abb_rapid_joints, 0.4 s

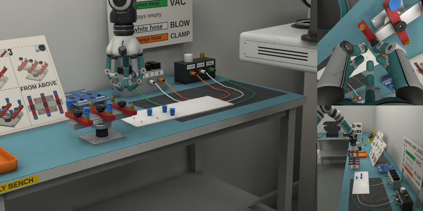R joints -40 37 101 2 41 44, 474 355 1027, -1 2 -100, 100 -10 -1, 28, tips 0 -22 147, 21 -7 147, 13 17 146, -13 18 147, -21 -7 147. Torso joints 833. Camera -722 1301 1399, 72 -64 -28, -67 -74 -3
MoveAbsJ [-40.0,37.4,101.2,1.6,41.0,44.5], vmax, fine, tool0;
g_MoveTo 28.2;
Set_thumb [0.0,-22.5,146.8];
Set_index [21.1,-6.7,146.9];
Set_middle [13.1,17.5,146.2];
Set_ring [-13.0,17.7,146.8];
Set_little [-21.1,-6.9,146.8];
Set_torso [833.2];

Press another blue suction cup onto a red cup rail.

MoveAbsJ [-28.5,38.7,105.0,0.6,36.0,31.9], vmax, fine, tool0;
Set_thumb [0.0,-23.0,146.4];
Set_index [20.9,-6.9,146.1];
Set_middle [12.6,17.4,145.9];
Set_ring [-13.1,17.6,146.1];
Set_little [-20.7,-6.8,146.6];
